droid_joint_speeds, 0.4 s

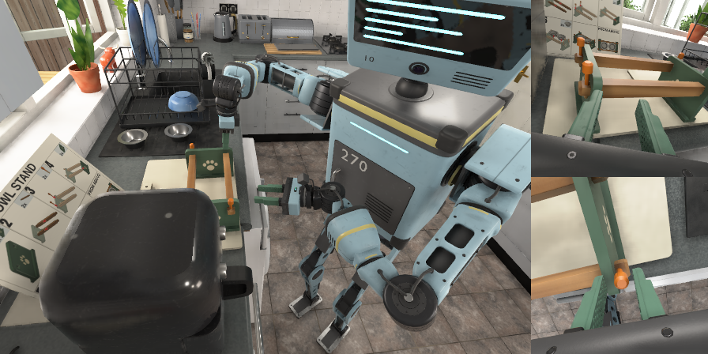R joints 118 96 -100 130 -91 94 63, 294 -451 141, 6 -4 -100, -49 -87 0, 32. L joints 72 10 -97 121 -17 -64 -100, 346 -173 134, 63 -75 -17, -76 -64 1, 40. Torso joints 503. Base. Camera 724 281 708, -50 -57 -65, -78 62 5

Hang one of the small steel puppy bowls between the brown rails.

[0.05, -0.06, 0.16, -0.13, 0.06, 0.21, -0.30, 0.60, 0.00, 0.00, 0.00, 0.00, 0.00, 0.00, 0.00, 0.64, 0.000, 0.000, 0.000, 0.000]
